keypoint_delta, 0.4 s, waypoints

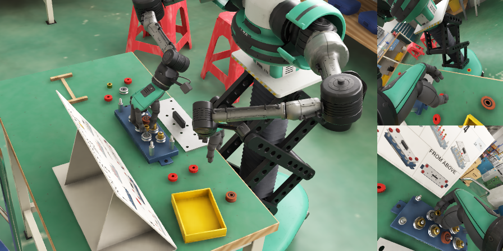R -82 978 1219, 0 100 0, -88 0 -48, 9, tips 16 31 125, 24 55 126, 6 54 126, -10 42 56, -22 42 51. L 116 960 1093, 0 100 0, -29 0 -96, 41, tips 15 -18 124, 24 -75 126, 7 -75 125, -10 -40 66, -21 -39 60. Base. Camera 1053, 3 62 78, 100 -5 0

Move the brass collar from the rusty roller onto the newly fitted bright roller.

R502510499491499496507499504t499513496i498493498m500494497r500501499l500500500 L500500500499500496501500504t500500500i500500500m500500500r500500500l500500500 B500500500
